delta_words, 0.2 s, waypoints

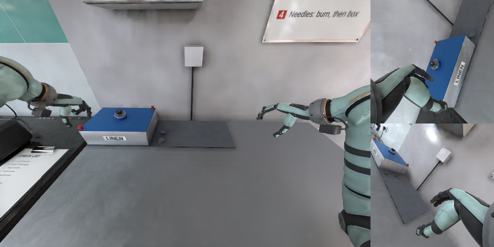R 279 259 329, -25 94 21, -39 -30 87, 62, tips 13 2 105, 18 77 105, 3 77 105. L -378 253 360, -23 97 8, -35 0 -94, 38, tips 13 -5 104, 13 -74 105, 6 -37 63. Base. Head 1 27. Camera 447, 0 61 80, 100 0 0

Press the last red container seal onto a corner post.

R right 0 tipaway 0 open 1m500501500 L right 33 up 8 near 14 tipnear 1 ccw 1 tipright 3 open 7t500504500i500496500m500500500 B500500500 E501500
